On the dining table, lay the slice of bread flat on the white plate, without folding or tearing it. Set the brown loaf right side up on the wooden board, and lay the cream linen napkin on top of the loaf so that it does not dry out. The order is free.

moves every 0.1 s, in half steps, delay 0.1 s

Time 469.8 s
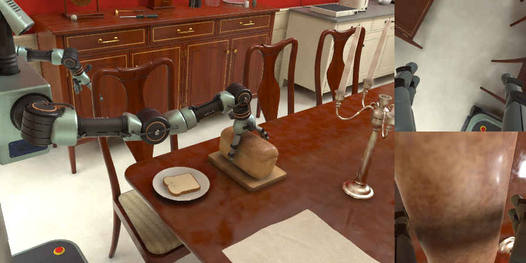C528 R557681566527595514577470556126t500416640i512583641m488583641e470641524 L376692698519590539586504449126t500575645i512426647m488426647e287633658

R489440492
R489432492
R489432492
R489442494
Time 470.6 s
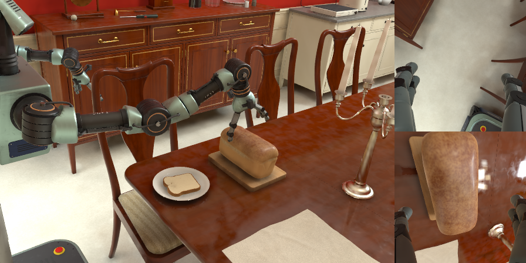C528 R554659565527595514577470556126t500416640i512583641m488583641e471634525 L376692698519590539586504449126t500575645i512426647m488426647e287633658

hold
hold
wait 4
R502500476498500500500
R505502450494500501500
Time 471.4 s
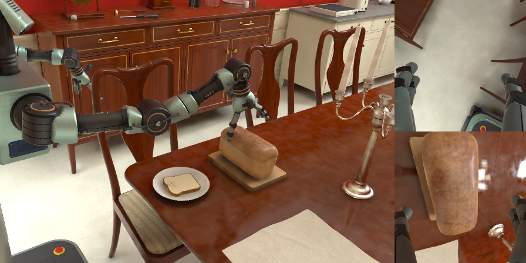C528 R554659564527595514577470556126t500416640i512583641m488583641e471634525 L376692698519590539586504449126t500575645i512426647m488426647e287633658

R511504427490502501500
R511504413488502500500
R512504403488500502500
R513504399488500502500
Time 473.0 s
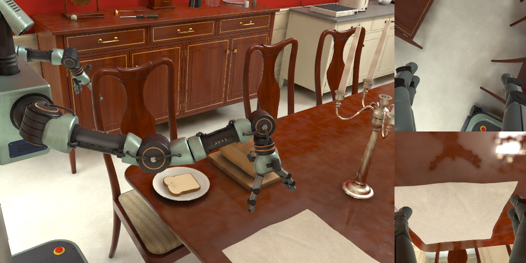C528 R566679486523595478580494560126t500416640i512583641m488583641e476646491 L376692698519590539586504449126t500575645i512426647m488426647e287633658

R506528442492502499500
R504516462494500499500
R501506480496500499500
hold
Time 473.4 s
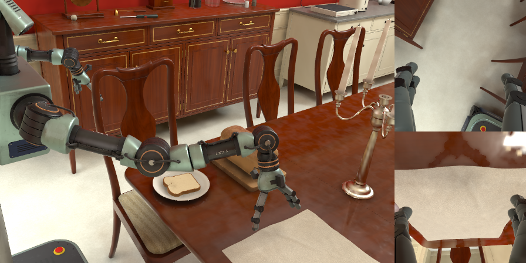C528 R567685475523593473580498560126t500416640i512583641m488583641e476646487 L376692698519590539586504449126t500575645i512426647m488426647e287633658

hold
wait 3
R496498501
hold
hold
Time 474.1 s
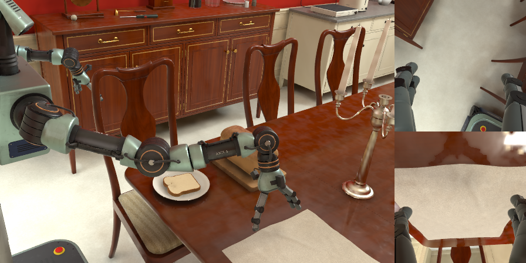C528 R567685475523593472580498560126t500416640i512583641m488583641e476646487 L376692698519590539586504449126t500575645i512426647m488426647e288633658

hold
R498524498
R498548498
R498556498
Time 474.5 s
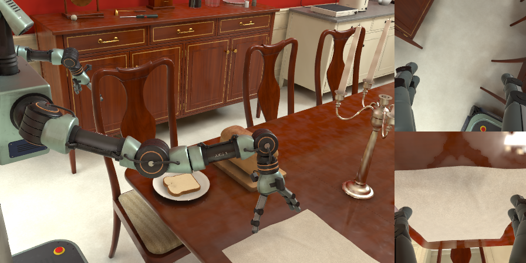C528 R567689475523593472580498560126t500416640i512583641m488583641e476647487 L376692698519590539586504449126t500575645i512426647m488426647e288633658

R498552498
R496548497
R498538500
R498520500
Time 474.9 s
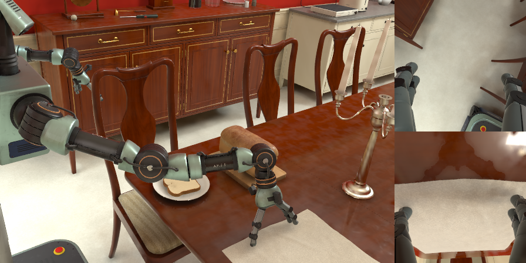C528 R567699474523593472580498559126t500416640i512583641m488583641e475651487 L376692698519590539586504449126t500575645i512426647m488426647e287633658

hold
hold
Ri500499500
R496500501t500500501
R489500508505500505500
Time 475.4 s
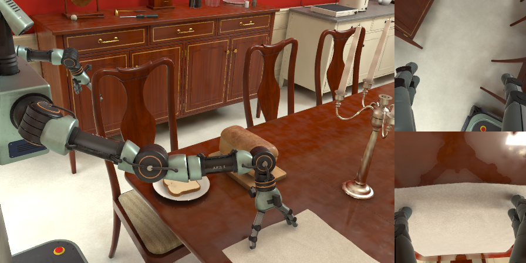C528 R568702474523593472580498559126t500416640i512583641m488583641e475651487 L376692698519590539586504449126t500575645i512426647m488426647e288633658

R483500518511500510500i500499501
R478500523512500512500
R474502528514500512500
R471502530516500513500
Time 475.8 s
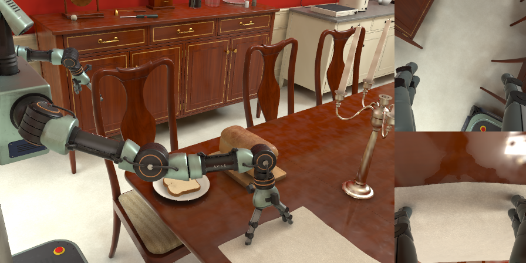C528 R564702479517596479581499559126t500416641i512584641m488583641e475650487 L376692698519590539586504449126t500575645i512426647m488426647e288633658

R471502530518500515500t500501500i500498501
R473502530518500515500
R474502528516500514500
R476502527514500512500t500501500
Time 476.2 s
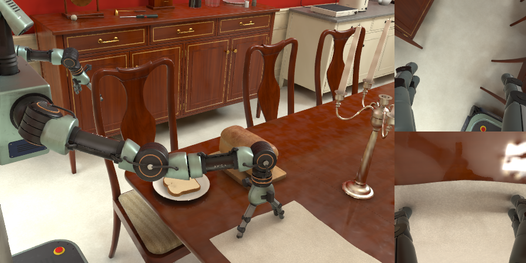C528 R558702485507599491581499559126t500416640i512583641m488583641e475650487 L376692698519590539586504449126t500575645i512426647m488426647e287633658

R478502523513500510500
R486502512507500507500
Ri500498501
hold
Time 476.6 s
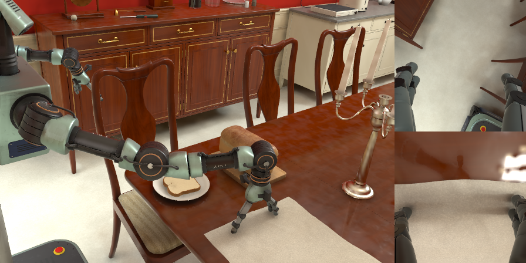C528 R555702489501600498581500559126t500416640i512584641m488583641e475649487 L376692698519590539586504449126t500575645i512426647m488426647e287633658

hold
R496494499t500507504i500491505m500491505
R496486499t500510506i500487506m500488506
R496480497t500510505i500488505m500488505
R496478497t500508502i500489502m500489502
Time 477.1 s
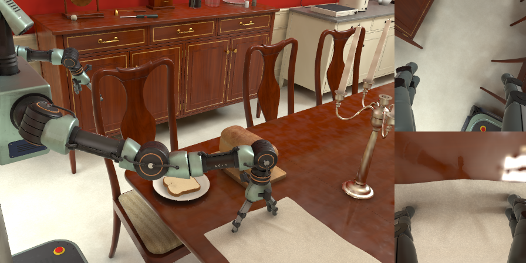C528 R555701490501600498581500559126t500421643i512577645m488577645e475649487 L376692698519590539586504449126t500575645i512426647m488426647e287633658

R496484499t500506500i500487500m500487500
R498494500t500505500i500488500m500489500
R498502498t500507500i500489500m500489500
R498506500t500510500i500488500m500489500
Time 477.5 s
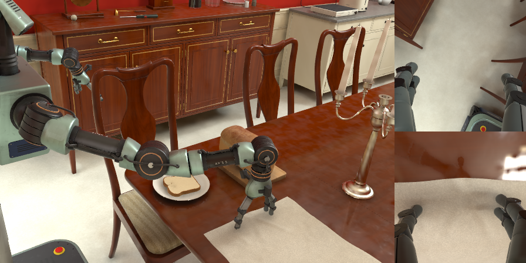C528 R555698490501600498581500559113t500431645i512561647m488561647e475648487 L376692698519590539586504449126t500575645i512426647m488426647e287633658

R498506500t500510500i500488500m500489500
R498506500t500509500i500488500m500489500
R498504500t500508500i500488500m500489500
R496502499t500508500i500495500m500490500
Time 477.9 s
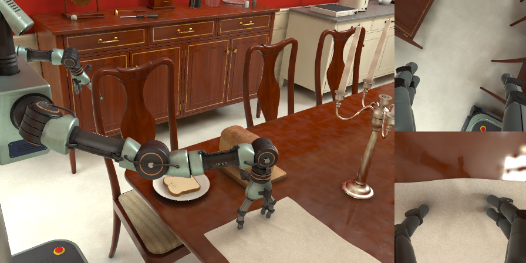C528 R555700490501600498581500559088t500442646i512547647m488548647e475649487 L376692698519590539586504449126t500575645i512426647m488426647e287633658

Rt500509500i500495500m500495500
Rt500510500i500496500m500496500
Rt500510500
Rt500503500i500496500m500495500
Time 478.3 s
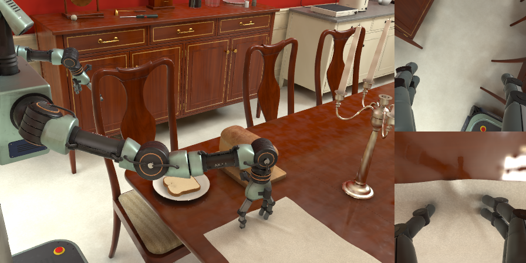C528 R555700490501600498581500559070t500453646i512541647m488540647e475649487 L376692698519590539586504449126t500575645i512426647m488426647e287633658

Rt500514498i500486498m500485498
Rt500505500i500495500m500495500
Rt500505500i500495500m500495500
Rt500504501i500496501m500496501
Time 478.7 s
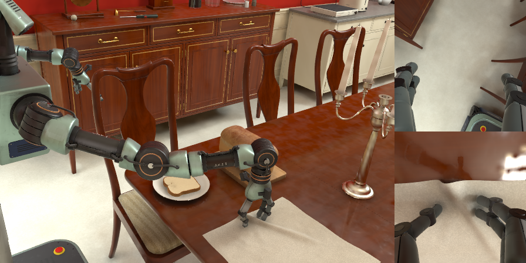C528 R555700490501600498581500559049t500464645i512532646m488530646e475649487 L376692698519590539586504449126t500575645i512426647m488426647e288633658

Rt500505500
Rt500505500i500496500m500495500
Rt500505500i500495500m500494500
Rt500505500i500495500m500494500
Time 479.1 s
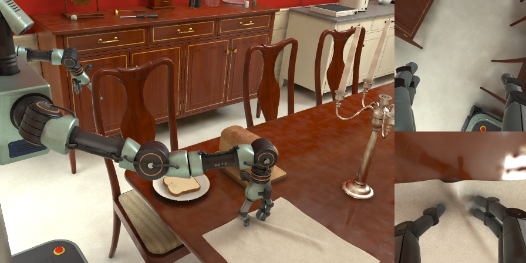C528 R555700490501600498581500559042t500468646i512528646m488527647e475649487 L376692698519590539586504449126t500575645i512426647m488426647e288633658

Rt500505500m500495500
Rt500505500i500496500m500494500
Rt500505500i500495500m500494500
Rt500505500m500494500
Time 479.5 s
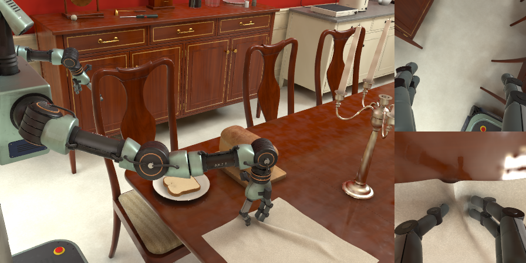C528 R555700490501600498581500559030t500475646i512523646m488520647e475649487 L376692698519590539586504449126t500575645i512426647m488426647e288633658

Rt500505500i500496500m500494500
Rt500505500i500496500m500494500
Rt500505500i500496500m500494500
Rt500505500i500496500m500494500
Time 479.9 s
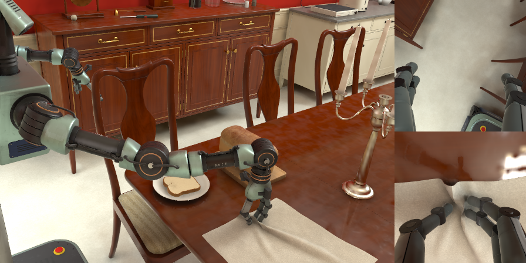C528 R555700490501600498581500559020t500480646i512519646m488514647e475649487 L376692698519590539586504449126t500575645i512426647m488426647e287633658

Rt500505500i500496500m500494500
Rt500505500i500496500m500494500
Rt500505500i500496501m500494500
Rt500505500i500496501m500494500
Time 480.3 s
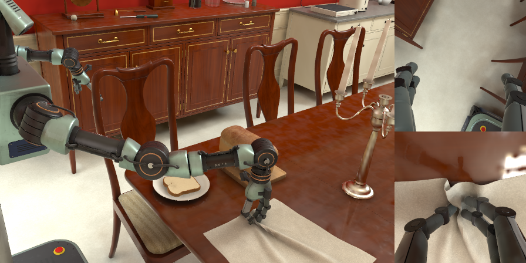C528 R555700490501600498581501559007t500486646i512513646m488507647e475649487 L376692698519590539586504449126t500575645i512426647m488426647e287633658

Rt500505500i500495500m500495500
Rt500505500i500494500
Rt500506499i500494499
Rt500507499i500494500
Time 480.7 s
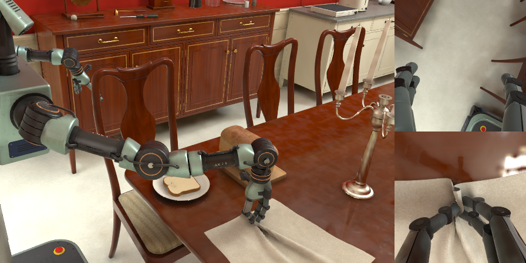C528 R555700490501600498581500559000t500491646i512508647m488503648e475649487 L376692698519590539586504449126t500575645i512426647m488426647e288633658

Rt500502499i500494500
Rt500505498i500498499m500495498
Rt500515493i500490495m500487494
R498502498t500524486i500484490m500481489
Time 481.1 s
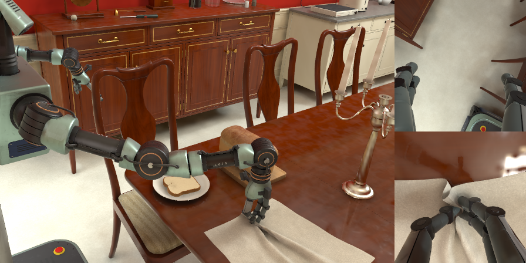C528 R555700490501600498581500559000t500492647i512504647m488503648e475649487 L376692698519590539586504449126t500575645i512426647m488426647e288633658

Rt500529482i500480488m500477486
Rm500477487
hold
Rt500527483
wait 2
R498496500
R498490500
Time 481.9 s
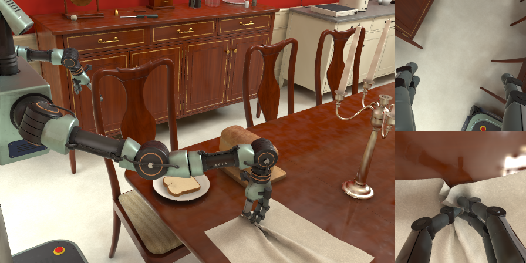C528 R555700490501600498581500559000t500493646i512503646m488502647e475649487 L376692698519590539586504449126t500575645i512426647m488426647e288633658

R498480500
R498468498500500498500
R502456502501500494500
R505444509501500490500
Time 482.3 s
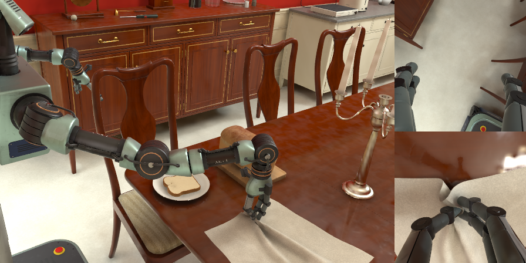C528 R555695490502600498581500559000t500493646i512503646m488502647e475648487 L376692698519590539586504449126t500575645i512426647m488426647e287633658

R508426513502500484500
R512410516503502480500
R513402518503502480500
R515398520503502480500
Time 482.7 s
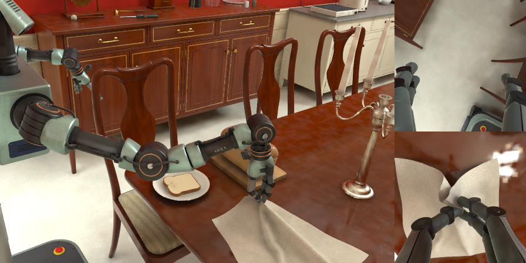C528 R558678493514599500580489558000t500493646i512503646m488502647e475648485 L376692698519590539586504449126t500575645i512426647m488426647e287633658

R519400525503500480500
R522404528503500478500
R526404530503500476500
R526408532504500474500
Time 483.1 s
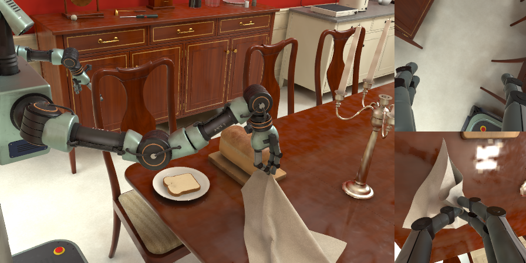C528 R563657499530595502578474558000t500493646i512503646m488502647e477641489 L376692698519590539586504449126t500575645i512426647m488426647e287633658

R529410535506500473500
R533412537506500471500
R535416539507500469500
R536418542507500469500
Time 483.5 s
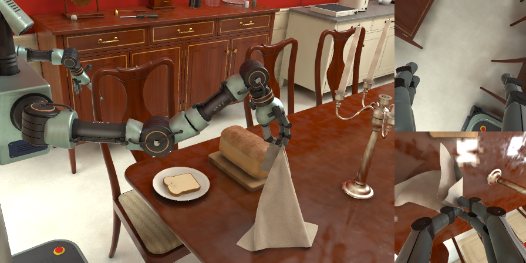C528 R571637507549587506570456556000t500493646i512503646m488502647e478633495 L376692698519590539586504449126t500575645i512426647m488426647e287633658

R538418544508500471500
R540416546508498471500
R536424542506498473500
R533428537506500473500
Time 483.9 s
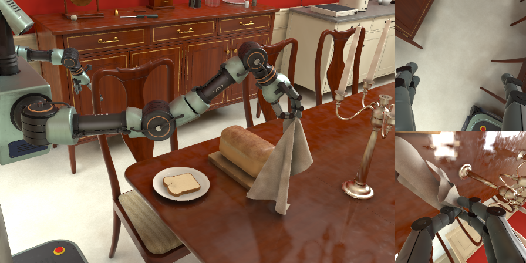C528 R579621516565576510560441554000t500493646i512503646m488502647e478624501 L376692698519590539586504449126t500575645i512426647m488426647e287633658

R524446528505500481500
R515462518502500486500
R507480509501500492500
hold
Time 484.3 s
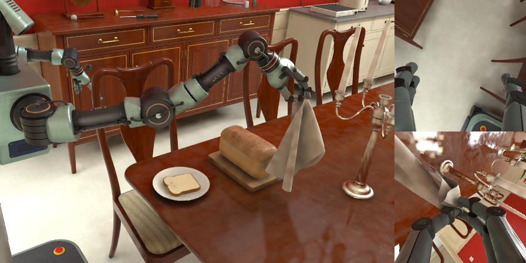C528 R585609523575565513551431552000t500493646i512503646m488502647e477616505 L376692698519590539586504449126t500575645i512426647m488426647e287633658

hold
R499500496
hold
hold
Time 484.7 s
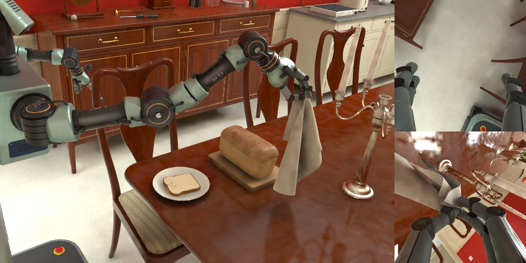C528 R586608523576564513550430552000t500493646i512503646m488502647e476616505 L376692698519590539586504449126t500575645i512426647m488426647e287633658

hold
hold
hold
hold
